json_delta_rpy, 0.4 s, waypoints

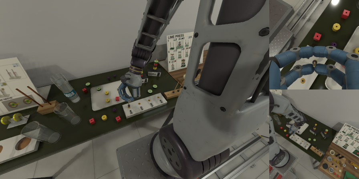R 577 102 128, -30 43 -85, 82 57 0, 0, tips 18 -7 129, 18 5 129, -18 8 131, -18 -7 131. Base. Head -21 48. Camera 305 162 519, 62 -24 -75, -36 -93 0

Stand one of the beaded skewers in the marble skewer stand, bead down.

{"arm": {"position": {"x": 1.5, "y": -1.7, "z": -10.0}, "rotation": {"roll": 0.0, "pitch": -0.1, "yaw": -0.1}, "thumb": {"thumb_x": 0.0, "thumb_y": 4.3, "thumb_z": -2.8}, "index": {"index_x": 0.0, "index_y": -6.2, "index_z": -3.9}, "middle": {"middle_x": 0.0, "middle_y": -10.0, "middle_z": -6.0}, "ring": {"ring_x": 0.0, "ring_y": 10.0, "ring_z": -6.8}}}
